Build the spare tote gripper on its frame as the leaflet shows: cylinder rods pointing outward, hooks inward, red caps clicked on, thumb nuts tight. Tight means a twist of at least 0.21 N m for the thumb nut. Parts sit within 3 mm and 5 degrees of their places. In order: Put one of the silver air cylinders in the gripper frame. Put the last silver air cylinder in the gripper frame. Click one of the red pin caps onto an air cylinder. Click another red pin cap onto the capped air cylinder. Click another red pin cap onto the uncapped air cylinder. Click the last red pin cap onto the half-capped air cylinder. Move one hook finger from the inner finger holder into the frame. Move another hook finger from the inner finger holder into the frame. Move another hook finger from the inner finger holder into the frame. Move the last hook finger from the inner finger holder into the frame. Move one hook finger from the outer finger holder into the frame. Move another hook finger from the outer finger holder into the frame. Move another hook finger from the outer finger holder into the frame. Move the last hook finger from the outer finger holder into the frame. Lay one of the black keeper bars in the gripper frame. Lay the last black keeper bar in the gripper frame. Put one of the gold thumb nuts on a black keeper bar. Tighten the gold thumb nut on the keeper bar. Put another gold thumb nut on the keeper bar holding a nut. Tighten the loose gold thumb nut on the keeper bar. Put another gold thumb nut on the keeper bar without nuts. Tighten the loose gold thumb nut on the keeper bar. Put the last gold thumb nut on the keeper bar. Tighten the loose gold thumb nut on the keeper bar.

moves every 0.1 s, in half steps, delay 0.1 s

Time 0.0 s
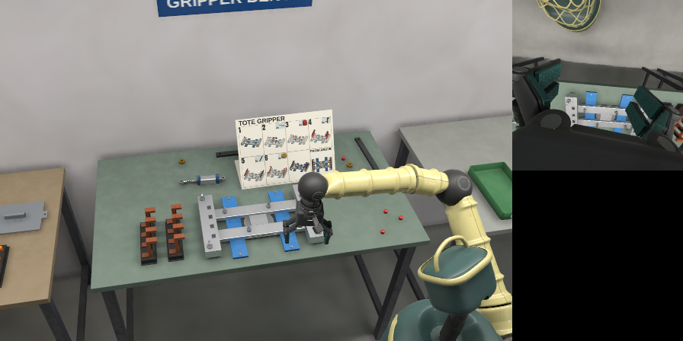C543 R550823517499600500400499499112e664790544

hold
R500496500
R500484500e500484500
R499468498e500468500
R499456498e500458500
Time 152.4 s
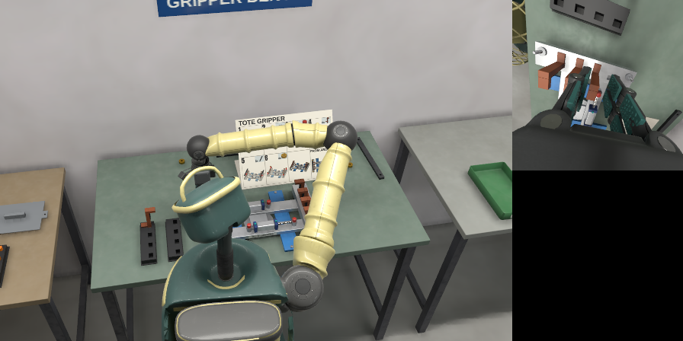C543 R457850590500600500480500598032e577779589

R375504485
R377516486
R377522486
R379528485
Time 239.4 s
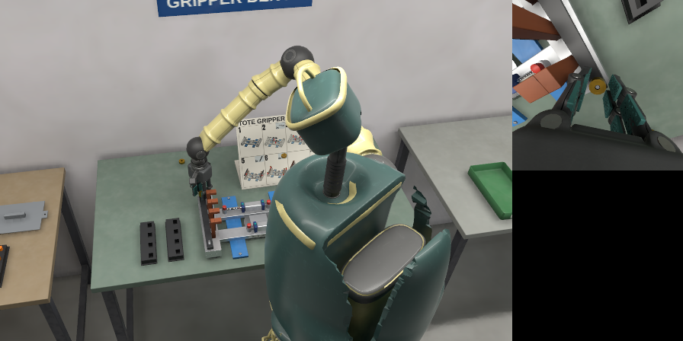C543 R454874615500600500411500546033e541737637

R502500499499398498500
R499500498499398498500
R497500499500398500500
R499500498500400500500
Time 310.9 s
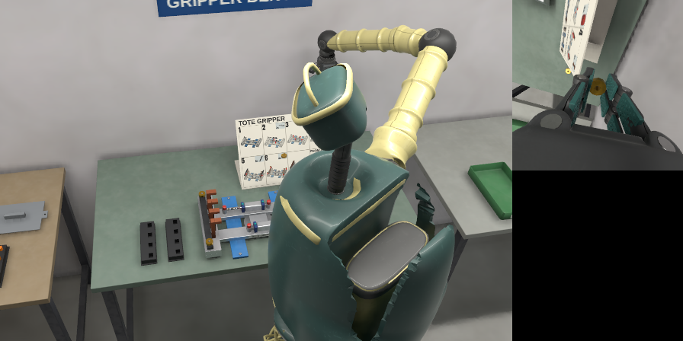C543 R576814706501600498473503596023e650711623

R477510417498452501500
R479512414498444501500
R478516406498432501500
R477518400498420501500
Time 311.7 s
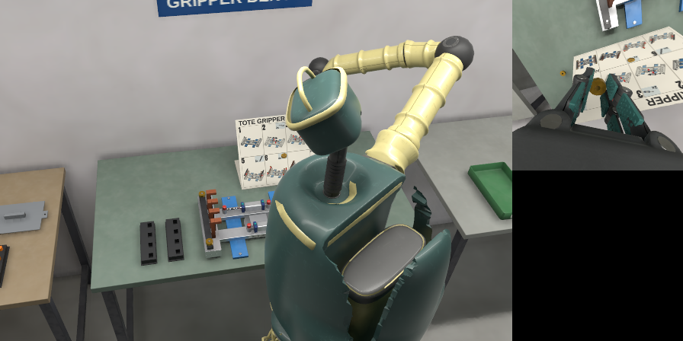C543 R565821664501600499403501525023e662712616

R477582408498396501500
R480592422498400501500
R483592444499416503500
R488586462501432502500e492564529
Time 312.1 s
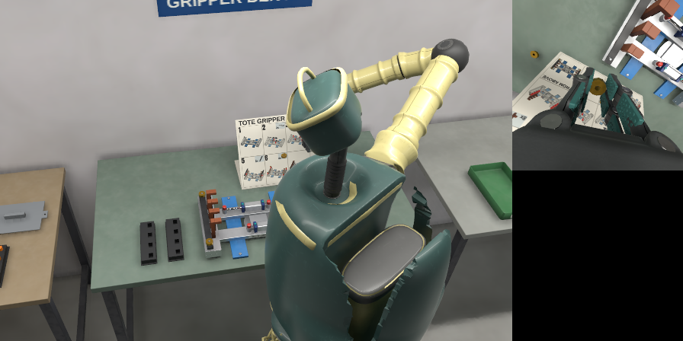C543 R560838643501600499414500450023e660719620

R491584471501440502500e483550530
R495584481501446502500e442498534
R496584489500450500500e402458541
R493568494500462500500e402458534
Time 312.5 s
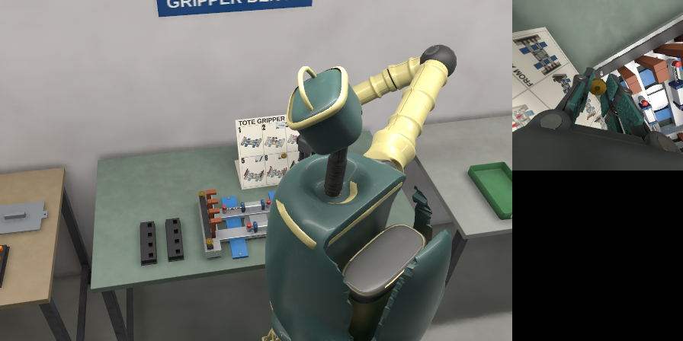C543 R558857637500600500447500415023e653726628

R494548496501474502500e434480523
R499522498503488501500e476498509
hold
R503500501500500500500
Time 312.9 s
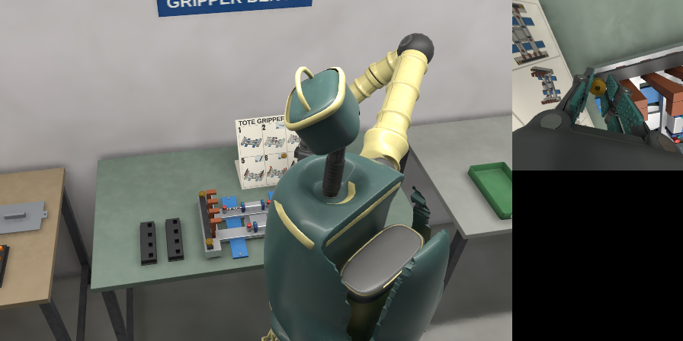C543 R558868635500600500466500406023e638721633

hold
hold
hold
hold
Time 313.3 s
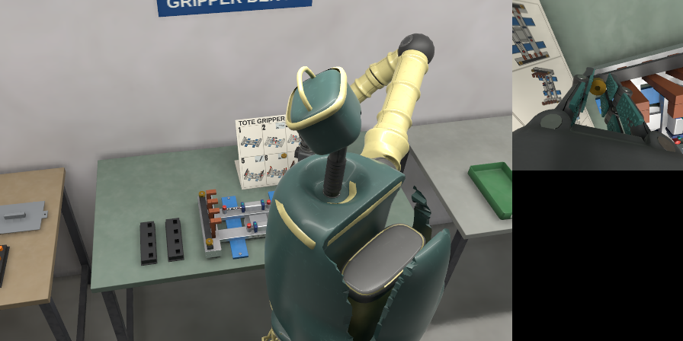C543 R558869636500600500466500406023e638721633

hold
hold
hold
R492504496
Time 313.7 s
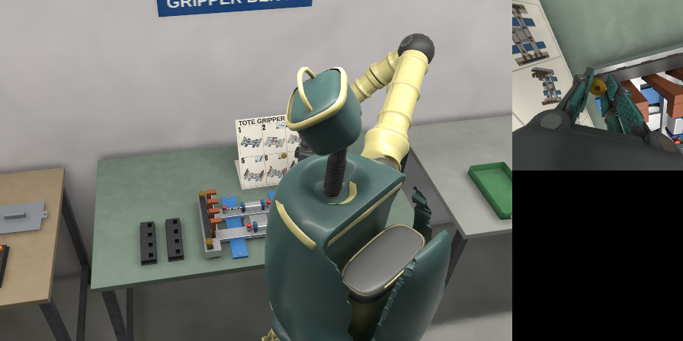C543 R558869636500600500466500406023e638721633

R489508493
R492508495
R495508498
R499510498
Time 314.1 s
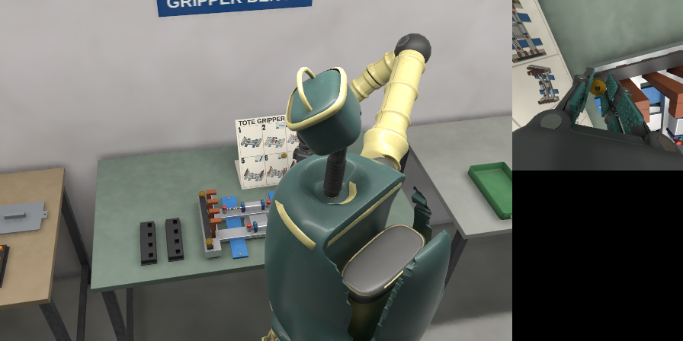C543 R556870635500600500466500406023e635722634

R500514500
R500520500
R500526500
R502528499
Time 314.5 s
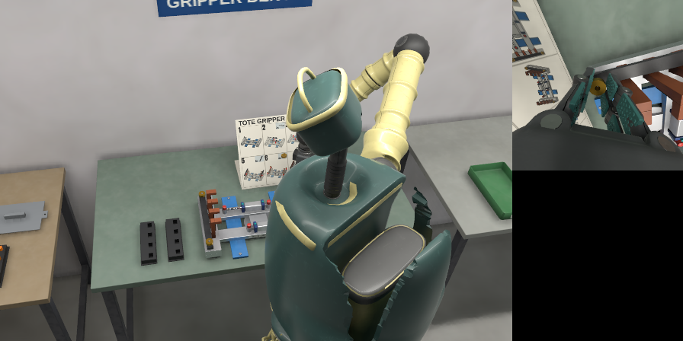C543 R556871635500600500465501406023e634722635

R502528499
hold
hold
R503516497
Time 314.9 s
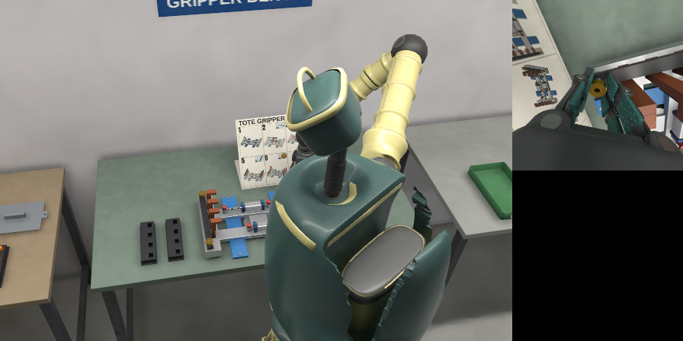C543 R556873635500600500466501406023e633723636

R503516497
R503514497
R503500497
R500478500
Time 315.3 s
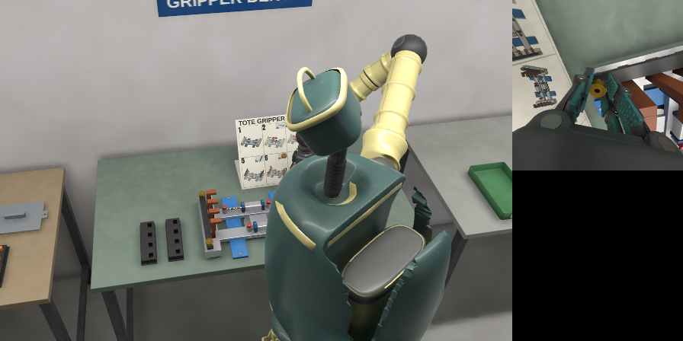C543 R556874635500600500466500406023e633724636

R499468498
R500474496
R499486498e511498496
Re506504500
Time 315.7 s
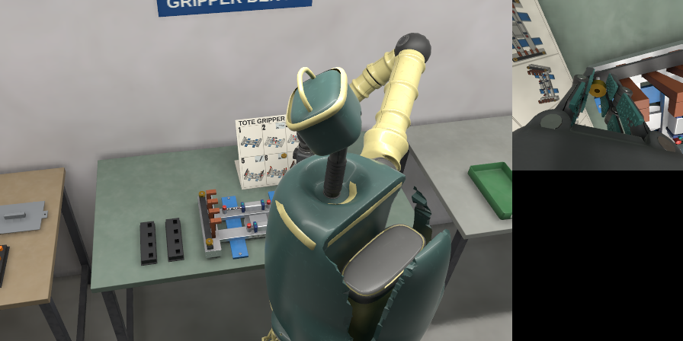C543 R556869635500600500466500406023e635721634

hold
hold
hold
hold
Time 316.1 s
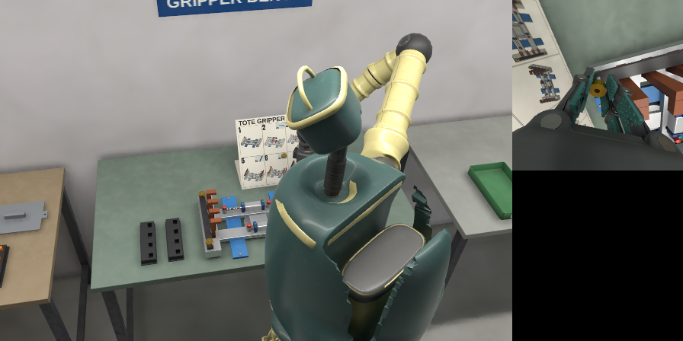C543 R556869635500600500466500406023e636721634

hold
hold
hold
R501512497
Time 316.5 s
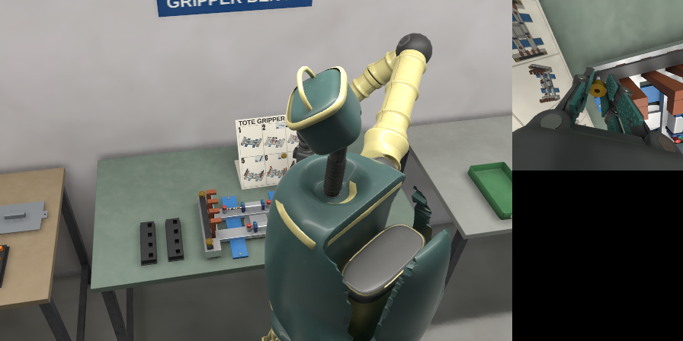C543 R556869635500600500466500406023e636721634

R502522495
R503524497
R500518500
R501518497
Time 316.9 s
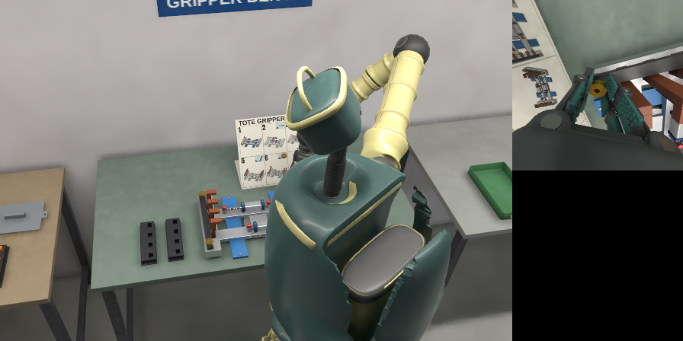C543 R557872635500600500466500406023e635723635

R499524498
R500522500
R500522500
R500522500
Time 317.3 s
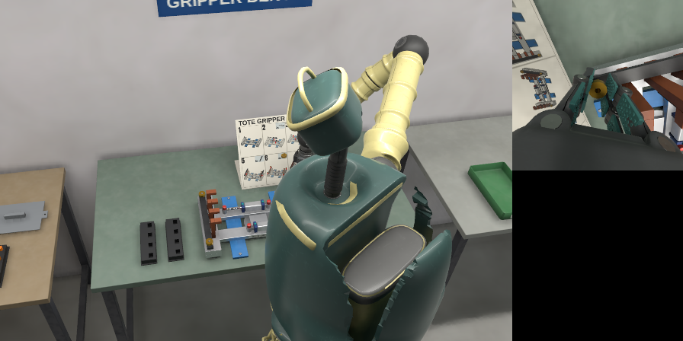C543 R557873635500600501466501406022e634724636

hold
R498520501
hold
R498516501
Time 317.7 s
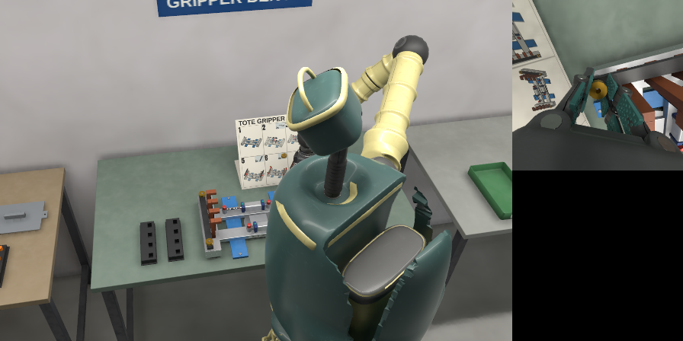C543 R557874635500600501466501406022e634724636

R498502501
R498488501
R500478500
R501476497
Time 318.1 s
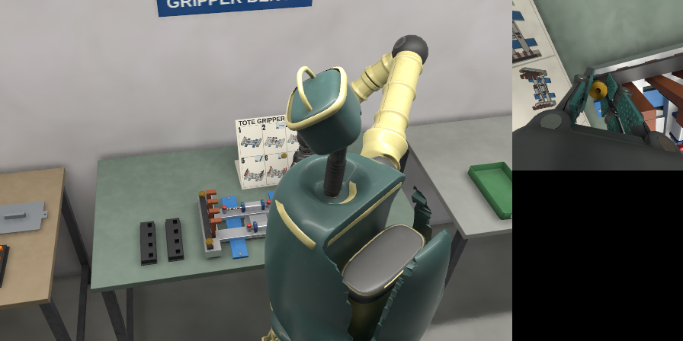C543 R557873635500600500466500406022e634723636

R500484496e511496494
hold
hold
hold
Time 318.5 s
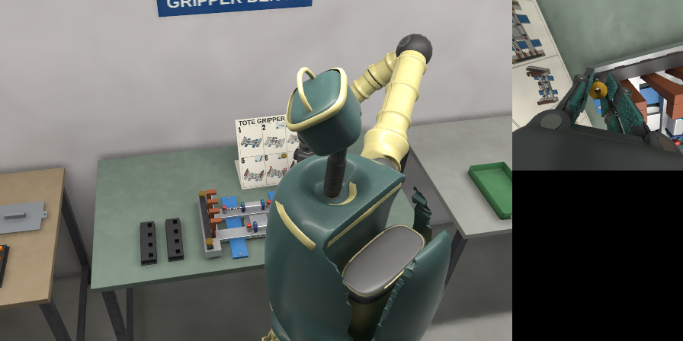C543 R557870635500600500466500406022e636722634

hold
hold
hold
hold
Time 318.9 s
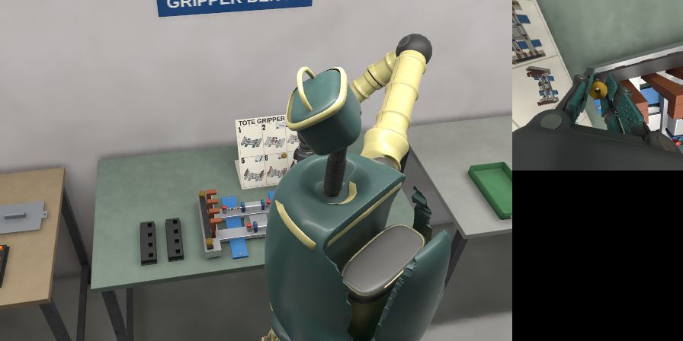C543 R557870635500600500466500406022e636722634

hold
hold
R500510500
R501520502
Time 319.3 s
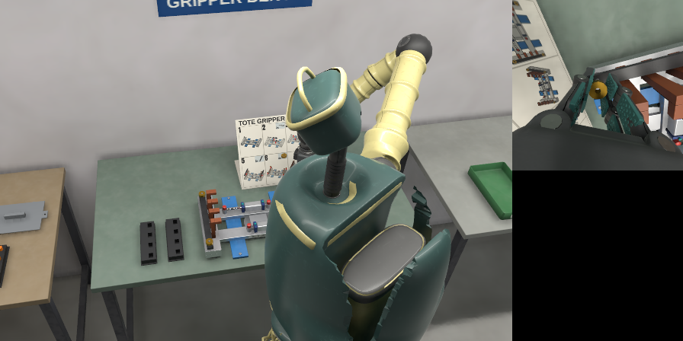C543 R557870635500600500466500406022e636722634

R499520503
R498516501
R499516498
R499520498
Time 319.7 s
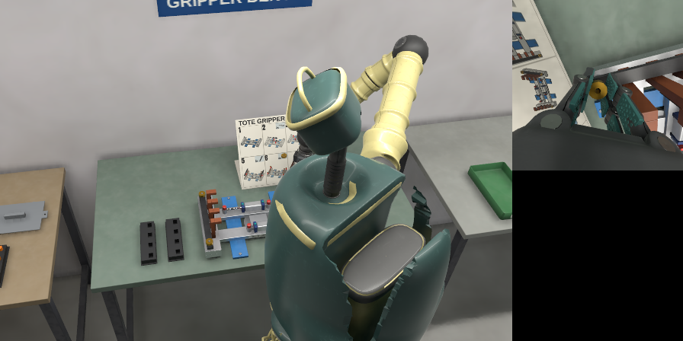C543 R557874635500600500466500406022e634724636

R499522498
R501524497
R501522497
hold
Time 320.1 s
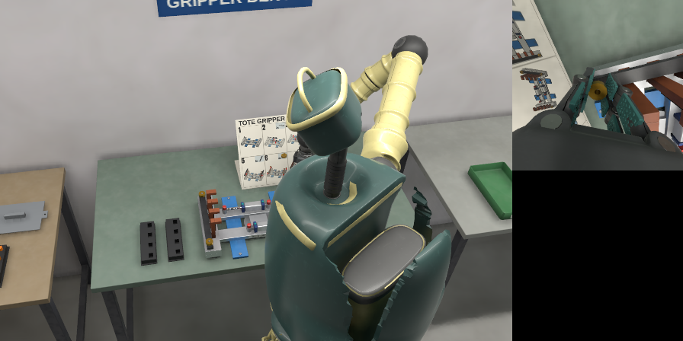C543 R557875635500600500466500406023e633724636

hold
hold
R501498497
R501484497
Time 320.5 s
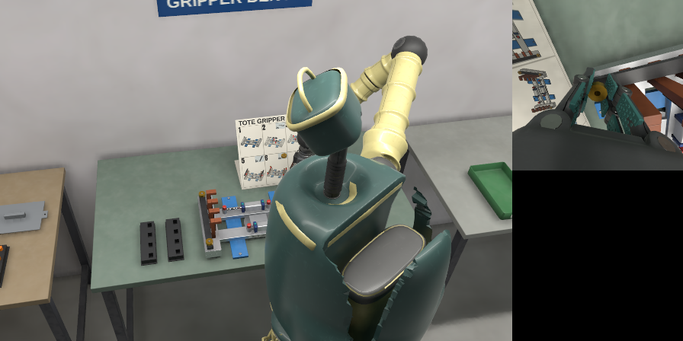C543 R557875635500600500466500406022e633724636

R499476498e516490492
R499474496
hold
hold
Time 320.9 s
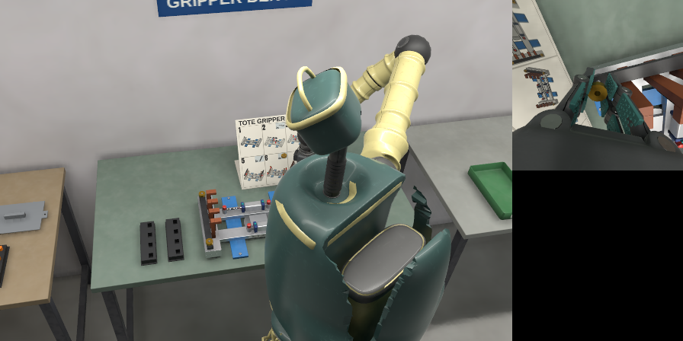C543 R557871635500600500466500406022e636723635

hold
R500498500
hold
R499498498
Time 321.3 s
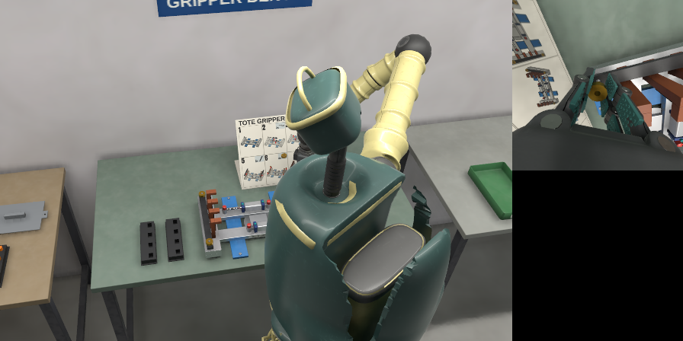C543 R557871635500600500466500406022e636722635

hold
hold
hold
R497508499
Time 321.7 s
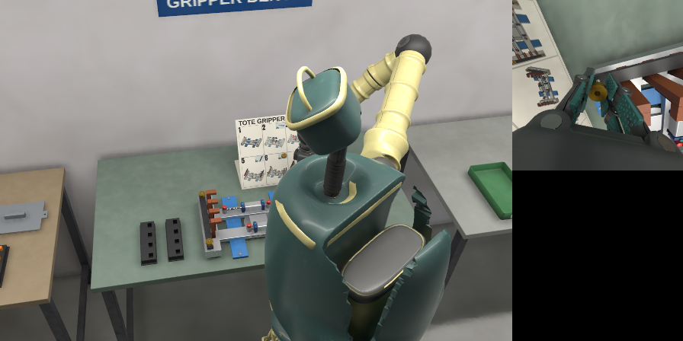C543 R557871635500600500466500406022e636722634

R495518498
R496520500
R499516498
R501516497
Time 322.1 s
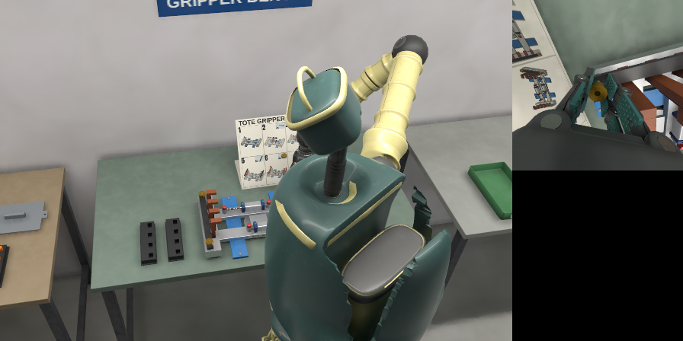C543 R556874635500600500466500406022e634724636

R501516497
R499514498
R499516498
hold
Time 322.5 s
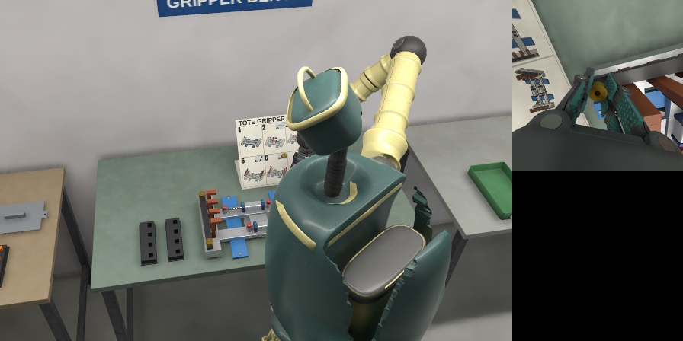C543 R557875635500600500466500406022e633725637

hold
R500500500503500501504
R500486500
R499476498500500500500
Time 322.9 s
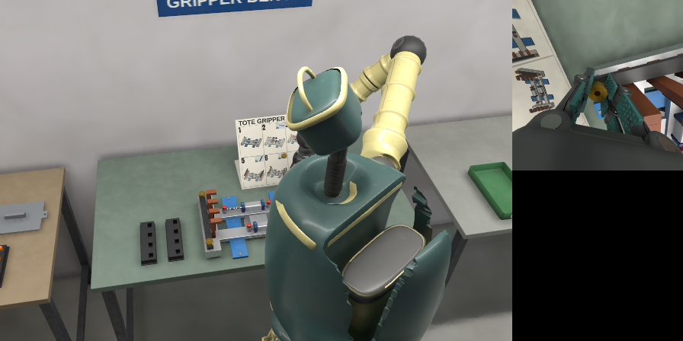C543 R557875635500600500466500406022e633725636

R500476496e516490492
R499484498
hold
hold
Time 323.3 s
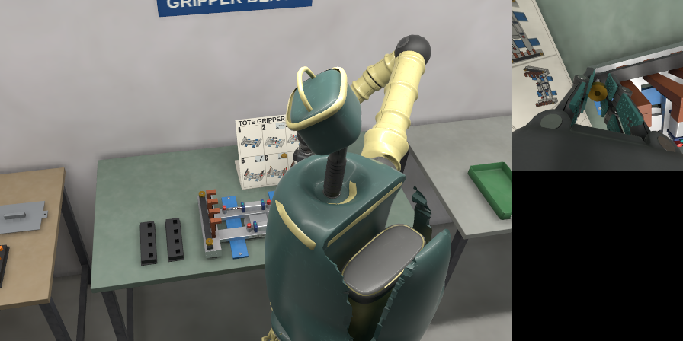C543 R557871635500600500466500406022e636723635

hold
hold
hold
hold
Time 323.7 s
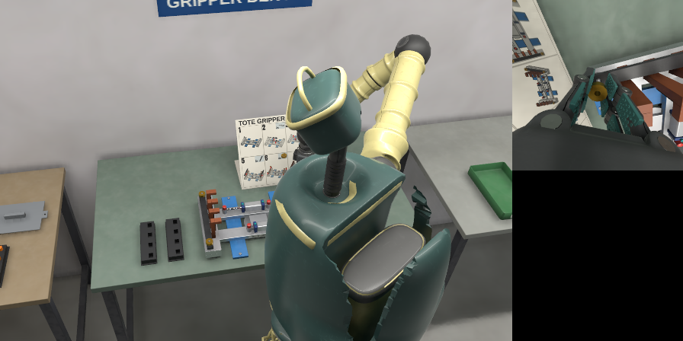C543 R557871635500600500466500406022e636723635

hold
hold
hold
R497506499
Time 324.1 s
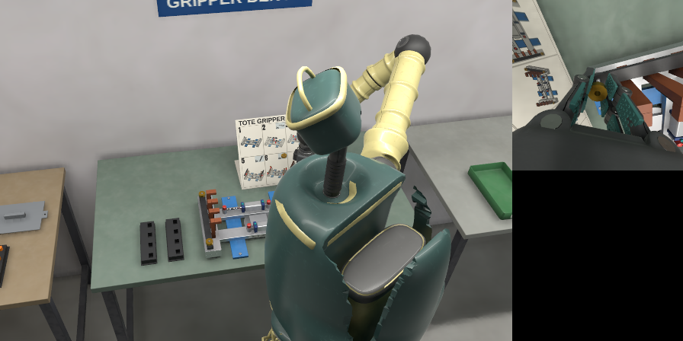C543 R557871635500600500466500406022e636723635

R497514499
R497516499
R497514499
hold
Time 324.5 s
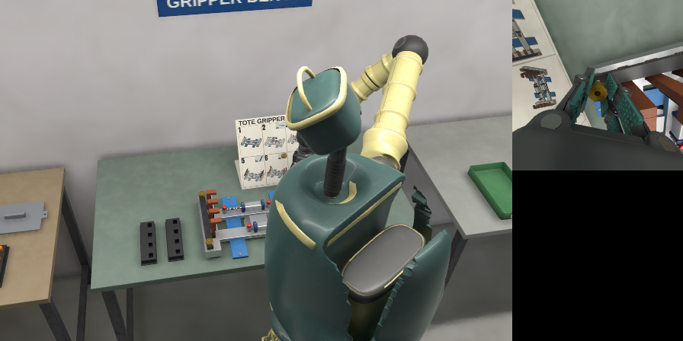C543 R556874635500600500466500406022e634724636

hold
hold
hold
hold
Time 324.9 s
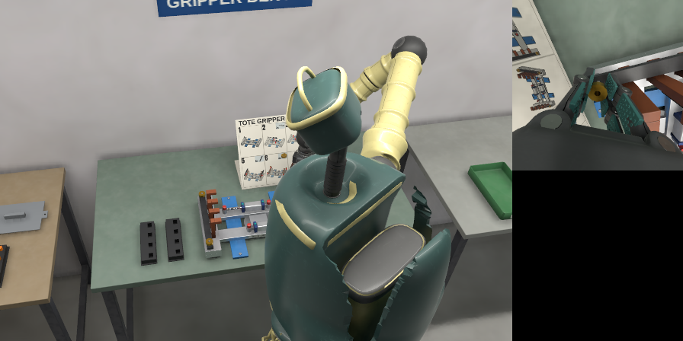C543 R556875635500600500466500406022e633725636

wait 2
R499506498
R499512498
R500510500
R500510500500500500514
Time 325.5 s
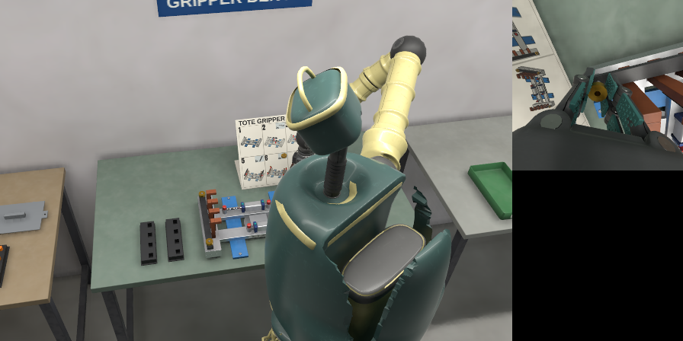C543 R556875635500600500466500406022e633725637

R500510500500500500504
hold
hold
hold
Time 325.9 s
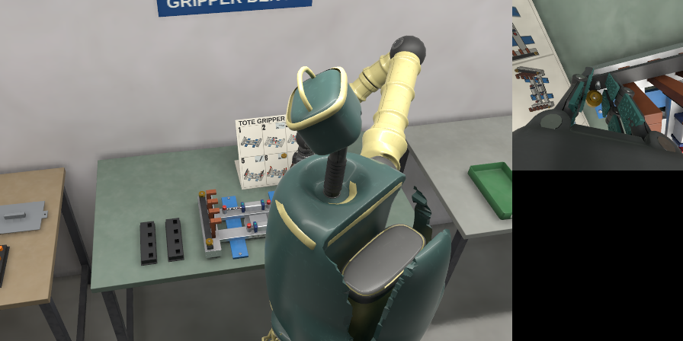C543 R556875635500600500466500406026e632725637

R500508500500500500497
hold
R500508500500500500496
R500508500501500502509
